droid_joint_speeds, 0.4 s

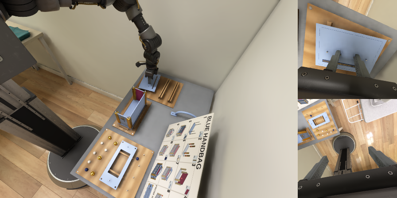R joints 136 27 -95 137 -68 40 -154, 337 -154 516, 0 0 -100, 0 -100 0, 110. L joints 67 70 -121 77 -37 3 -65, 350 625 35, 0 0 -100, -25 97 0, 39. Torso joints 860. Camera 676 56 735, -29 50 -82, 85 53 2

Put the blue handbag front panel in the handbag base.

[0.00, 0.00, 0.00, 0.00, 0.00, 0.00, 0.00, 0.00, -0.23, 0.10, 0.32, 0.12, -0.08, -0.13, 1.87, 0.67, 0.001]
